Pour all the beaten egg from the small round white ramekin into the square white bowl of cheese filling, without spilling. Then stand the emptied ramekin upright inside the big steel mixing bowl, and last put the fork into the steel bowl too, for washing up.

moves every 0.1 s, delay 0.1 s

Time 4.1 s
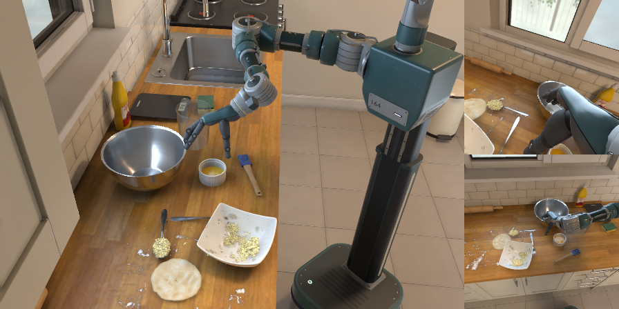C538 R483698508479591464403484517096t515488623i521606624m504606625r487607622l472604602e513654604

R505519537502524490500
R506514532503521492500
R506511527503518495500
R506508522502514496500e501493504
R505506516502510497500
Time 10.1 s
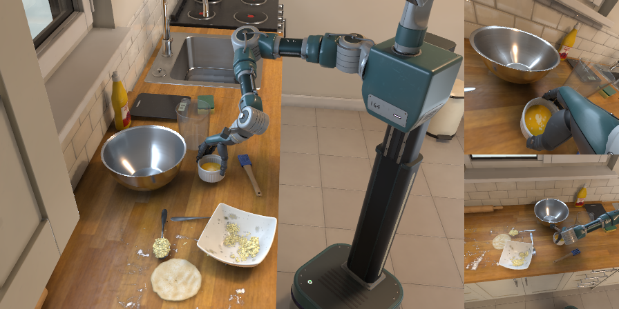C538 R485732532483596479422500563081t515503625i521599626m504599625r487594622l473595607e514663606

R503472487500483500500
R503475483500481501500e502488507
R504478481500481501500
R504482478500481500500
R504485475500481500500
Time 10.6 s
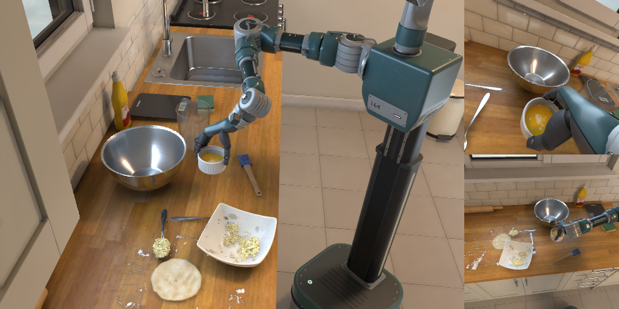C538 R486719525490596475407500538081t515503625i521599626m504599625r487594622l473595607e514657609

R504488473499480500500
R505490473499480500500
R505492473500481501500
R505494472500481501500
R505496471499481500500e496497490
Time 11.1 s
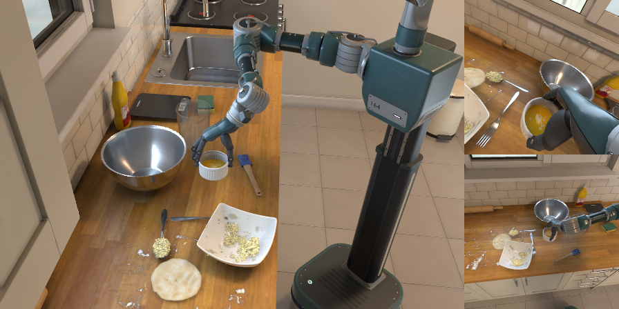C538 R488713511500596473400500503081t515503625i521599626m504599625r487594622l473595607e513656606

R504497472499481500500
R504498472499481501500
R505498472500481501500
R505497472500481500500
R505497471499481500500
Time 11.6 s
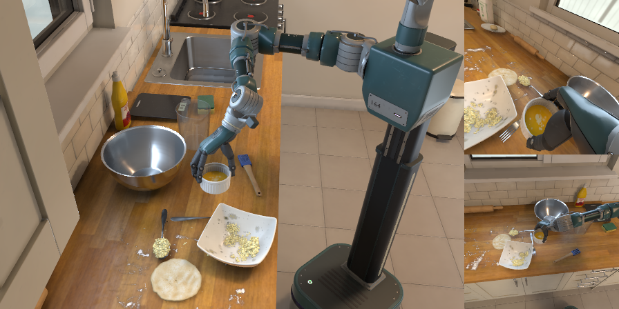C538 R490713495509596474405500468081t515503625i521599626m504599625r487594622l473595607e511655600

R505497471499481500500
R505497472499481501500
R504497472499482501500
R504498472500482501500
R505497473501482502500t500541494i500480502m500484500
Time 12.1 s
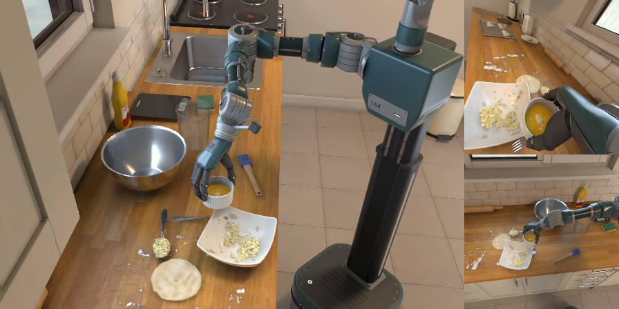C538 R492712480518596479422500437081t515503625i521599626m504599625r487594622l473595607e509655590

R505496475502484504500
R505496478504486507500
R505496481506488509500
R505496484507490510500e501487476
R504496487506492509500e502486480
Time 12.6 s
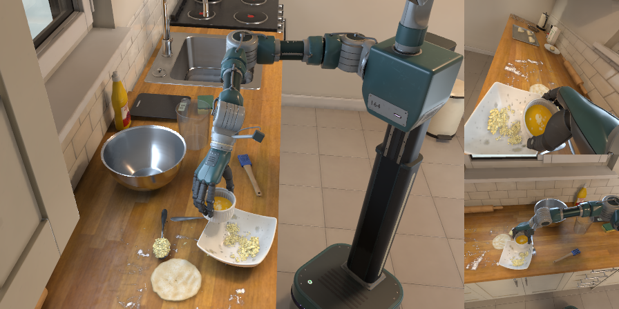C538 R493711468514598490443500418081t514502625i521598626m504599625r487594622l473595607e508654576

R503496493504495506500
hold
Rt502541494
hold
hold
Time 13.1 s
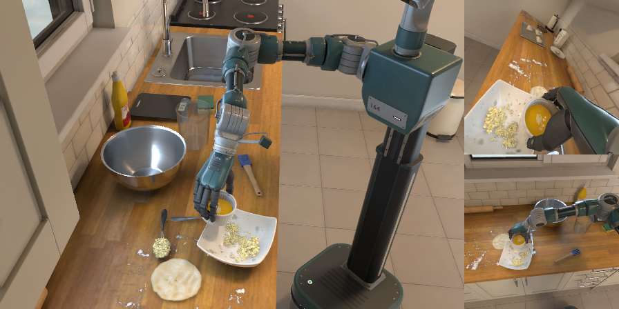C538 R494710465506600497450500413081t514502625i521598626m504599625r488594622l473595607e509650571

R502499499
R503499498
hold
hold
R502499500
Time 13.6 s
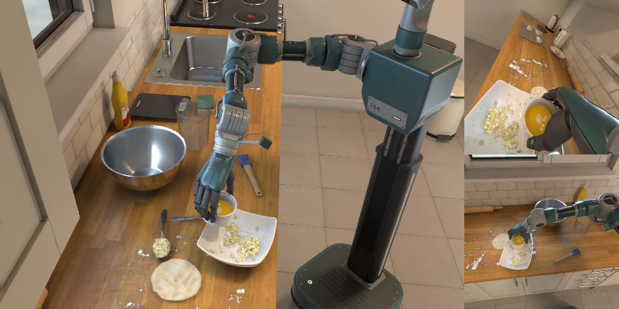C538 R494710464506600497450500413081t515503625i521598626m504599625r488594622l473595607e509650570

hold
hold
R503499499503500506500
R503500499506500512500
R505501498508500515500
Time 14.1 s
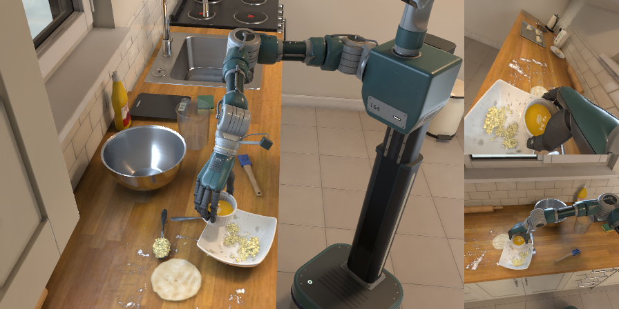C538 R494711464503600498450500413081t515503625i521598626m504599625r488594622l473595607e509650570

R505503498510500516500
R505503497510500516500t503541494
R505504497509500516500
R505504498508500515500e506493477
R505504499508500514500
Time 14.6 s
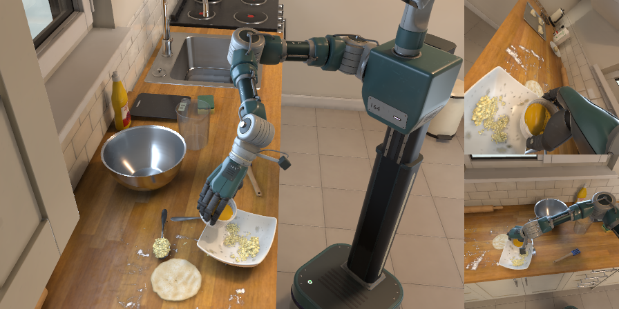C538 R494712464475596514450500413081t517503625i521599626m504599625r488594622l473595607e511646560

R505503498508500514500
R506504498508500514500
R506502497508500513500t499541494
R507501497508500513500
R506499497508500514500
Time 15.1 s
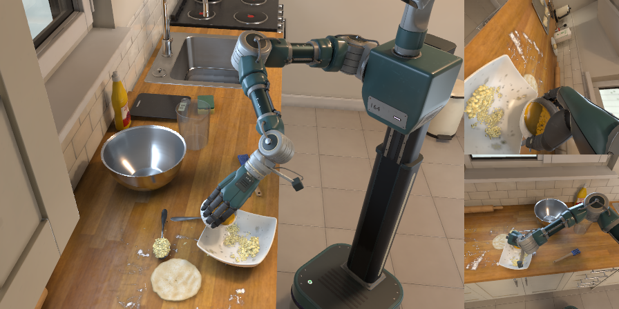C538 R496714463453584527450500413081t517503625i521599626m504599625r488593622l473595607e514644549

R506499498508500514500e511497476
R507499497508500513500e512497476
R507499497508500513500
R506499497508500514500e510507480
R506499497508500514500e508513483
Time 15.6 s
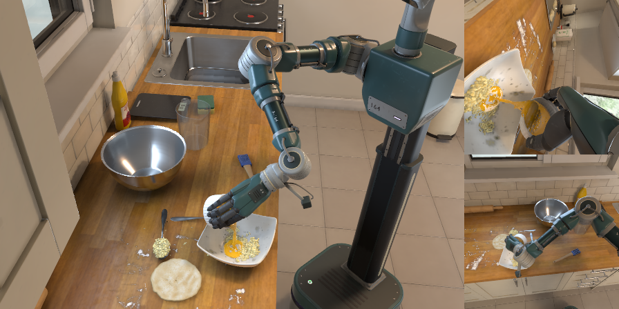C538 R498713462435565538450500414081t517503625i521599626m504599625r488593622l473595607e520642537

R507500497508500513500e507519484
R507500497508499514500e507520485
R507500497508499515500t498541494e509520483
R507499496509500516500e510520484
R507498496509500516500e513516481
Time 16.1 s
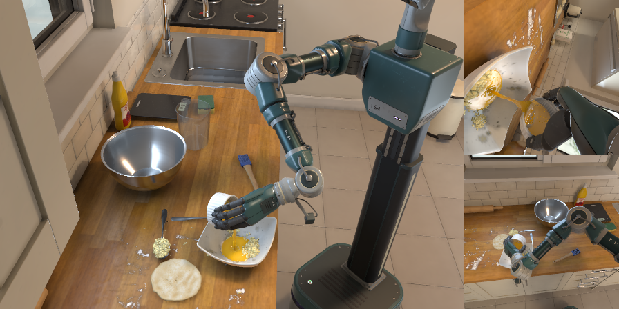C538 R500712461421541546450500413081t517503625i521599626m504599625r488593622l473595607e524651529

R508499496510500516500
R507500497509500516500e515512481
R507501497509500516500
R506500497508500514500e509522491
R506499497506500511500e505522496
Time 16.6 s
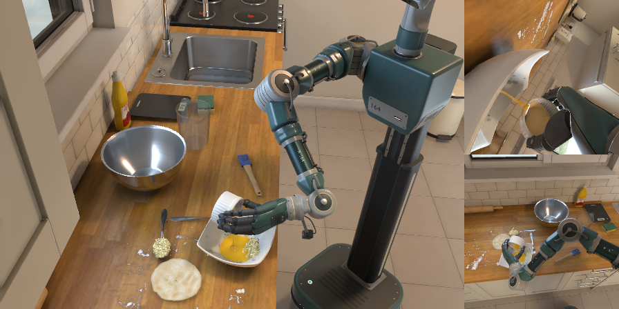C538 R503711459414509550450500414081t516503625i521599626m504599625r488594622l473595607e531658519

R503500500504500506500e502515499
hold
hold
hold
hold
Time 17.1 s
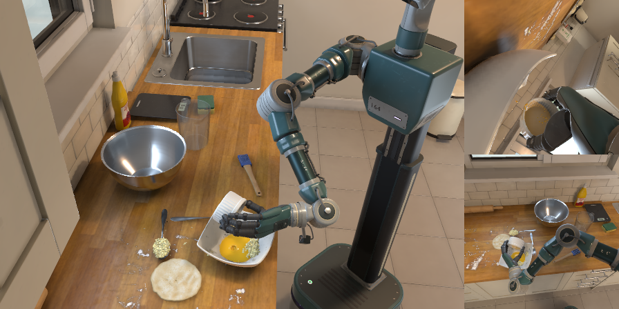C538 R504711458414497550450500414081t516503625i521599626m504599625r488594622l473595607e533664518

R501499500500500501500
hold
hold
hold
hold
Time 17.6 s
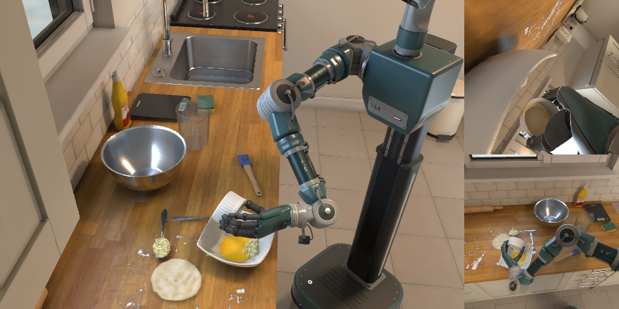C538 R504711458414496550450500414081t516503625i521599626m504599625r488594622l473595607e533664518

hold
hold
hold
hold
hold
